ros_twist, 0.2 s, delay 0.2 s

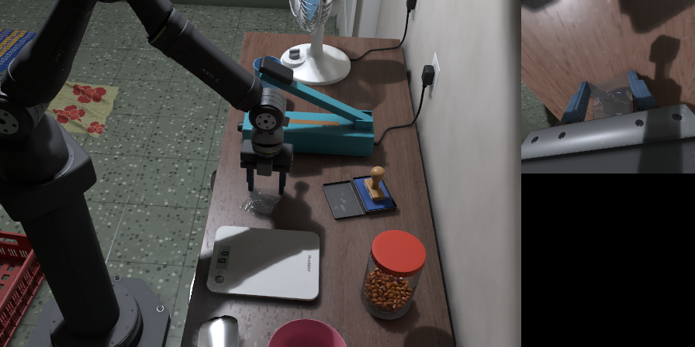R 421 375 833, 0 0 -100, 75 66 0, 60. Camera 1104 -221 1759, -55 46 -70, 64 77 0

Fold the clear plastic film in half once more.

twist: {linear: {x: -0.001, y: -0.001, z: 0.045}, angular: {x: 0.00, y: 0.00, z: 0.00}}
gripper: {position: 0.060}
